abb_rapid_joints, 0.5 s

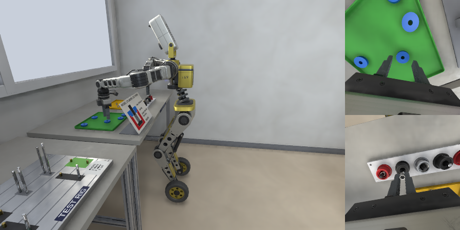R joints 96 39 -101 137 -92 81 -85, 276 -109 87, 0 0 -100, -3 100 0, 14. L joints 83 74 -92 99 -93 81 -110, 415 400 49, 0 0 -100, -70 71 0, 52. Torso joints 384. Base. Camera -151 1414 449, 12 -93 -34, -99 -13 0
T_ROB_R: MoveAbsJ [96.1,39.1,-101.4,136.7,-92.2,81.3,-84.6], vmax, fine, tool0;
T_ROB_R: g_MoveTo 14.3;
T_ROB_L: MoveAbsJ [82.7,74.1,-92.5,99.0,-93.4,81.0,-110.1], vmax, fine, tool0;
T_ROB_L: g_MoveTo 52.3;
Set_torso [384.5];
Set_base [0.0,0.0,0.0];

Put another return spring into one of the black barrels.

T_ROB_R: MoveAbsJ [95.5,38.7,-101.9,136.3,-93.2,80.9,-84.4], vmax, fine, tool0;
T_ROB_R: g_MoveTo 11.5;
